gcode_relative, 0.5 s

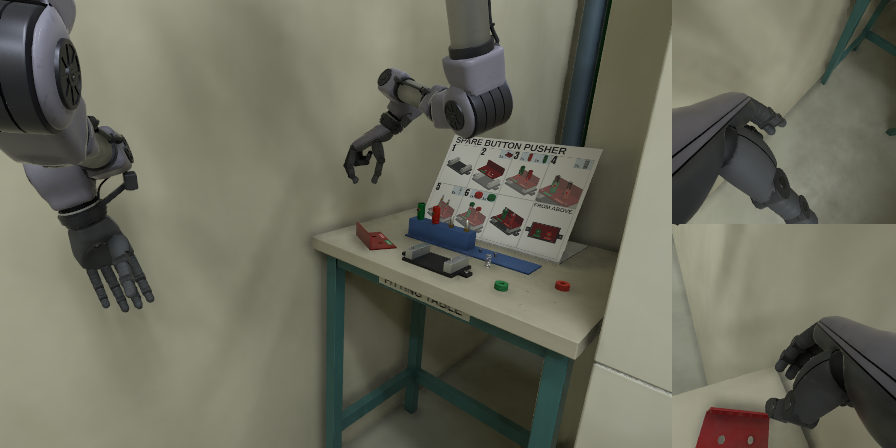R 429 -287 1040, 0 0 -100, 43 90 0, 32, tips 15 23 125, 23 70 126, 5 70 125, -11 40 66, -27 38 60. L 128 230 934, -52 -32 -79, -84 1 54, 96, tips 15 12 123, 26 -105 124, 5 -106 125, -16 -106 122, -40 -102 103. Base. Camera -553 123 1253, 90 -31 -30, -32 -95 1

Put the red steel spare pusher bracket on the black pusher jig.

T1 G91 G1 X12.1 Y-10.0 Z-93.3 A0.0 B-0.1 C23.7 S32.2
